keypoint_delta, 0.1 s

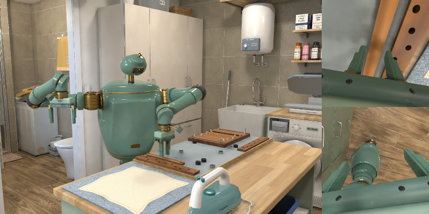R -507 285 1479, 0 100 0, -99 0 14, 110. L 17 449 1442, 0 100 0, -65 0 -76, 38. Base. Camera 497, 0 14 99, 100 0 0

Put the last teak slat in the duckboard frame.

R500500500 L499502500501500500501500500
